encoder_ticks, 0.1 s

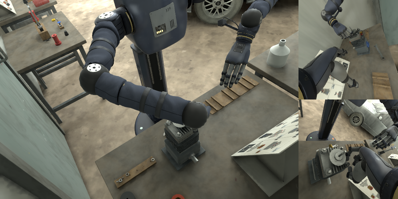R joints 95 35 -106 74 134 -85 -103, 522 -165 209, 1 0 -100, -70 71 -1, 3, tips 8 34 105, 29 60 108, 7 44 68, -10 41 61, -21 40 55. L joints 83 57 -86 126 82 -43 9, 440 75 248, 3 -19 -98, -47 87 -18, 96, tips 15 14 122, 21 -109 123, 4 -109 124, -13 -109 121, -28 -107 100. Torso joints 701. Base. Camera 896 -456 894, -63 25 -74, 52 84 -16
3132,2446,842,2889,3577,1079,881,3,8,34,105,29,60,108,7,44,68,-10,41,61,-21,40,55,2990,2695,1069,3477,2981,1557,2153,96,15,14,122,21,-109,123,4,-109,124,-13,-109,121,-28,-107,100,701,0,0,2048

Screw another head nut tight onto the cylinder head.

3133,2446,842,2889,3577,1079,881,0,11,40,104,26,53,106,7,45,69,-10,41,61,-21,40,55,2990,2695,1069,3477,2981,1557,2153,96,15,15,122,21,-108,123,4,-109,124,-13,-110,121,-28,-107,99,701,0,0,2048
